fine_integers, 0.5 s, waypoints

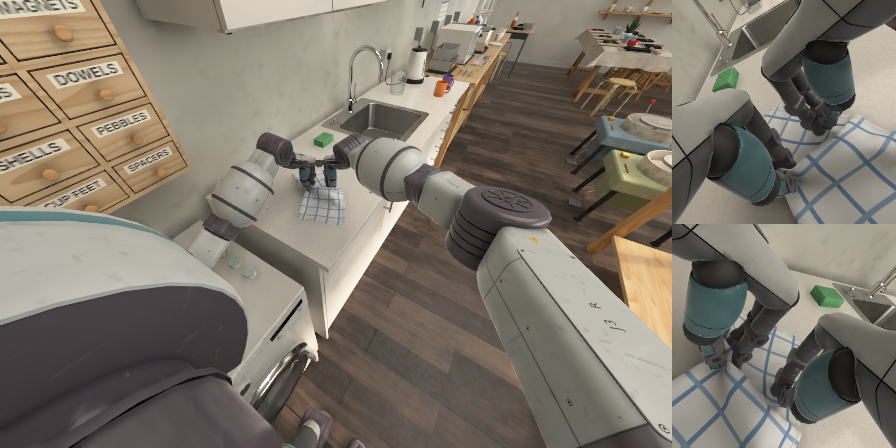R 708 457 956, -3 7 -100, 68 74 3, 0, tips 20 59 150, 31 64 154, 5 59 153. L 655 525 958, 4 -7 -100, -98 -21 -2, 0, tips 21 -44 154, 30 -62 155, 6 -62 153. Head 33 49. Camera 109 42 1535, 55 36 -75, 54 -84 0
70784,45729,95555,-11207,-28778,-870,0,1956,5949,14959,3129,6387,15431,497,5908,15264,65503,52480,95755,24167,-19618,1107,0,2128,-4447,15397,3047,-6227,15482,554,-6242,15334,5761,8486

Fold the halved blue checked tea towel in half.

70814,45699,96014,-11186,-28748,-837,0,2070,5596,14956,3097,6133,15344,452,6267,15409,65448,52622,96223,24144,-19604,1083,0,2548,-7992,13902,2797,-3816,14407,687,-5457,14916,5761,8488
